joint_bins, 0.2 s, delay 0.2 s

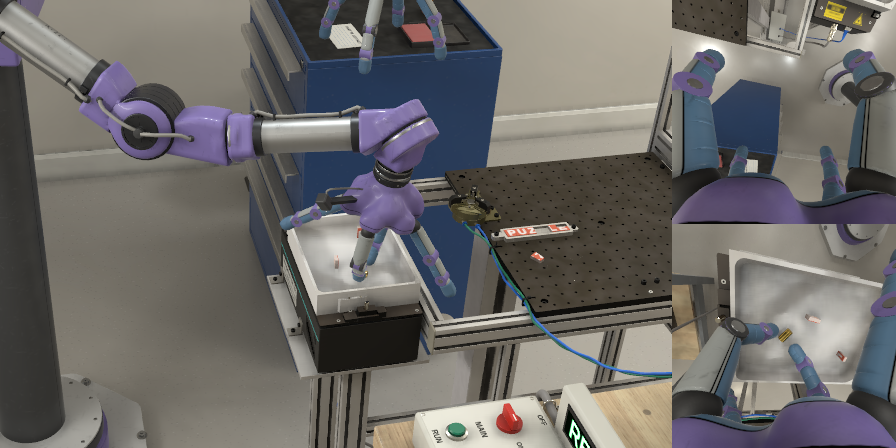R joints 50 15 48 66 -139 -22, 687 -411 39, -16 7 -98, 41 91 0, 28, tips 0 -24 179, 146 0 157, 0 24 178, -146 0 158. L joints 76 -23 33 118 143 -147, 737 -31 270, 0 0 -100, -37 -93 0, 195, tips 0 110 179, 110 0 179, 0 -110 179, -110 0 179. Camera 494 -1884 1105, 8 83 -55, 100 -6 5

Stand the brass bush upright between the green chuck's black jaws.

128 128 127 126 130 126 37 128 128 128 128 128 128 128 128 128 128 128 128 128 128 128 128 128 128 255 128 128 128 128 128 128 128 128 128 128 128 128
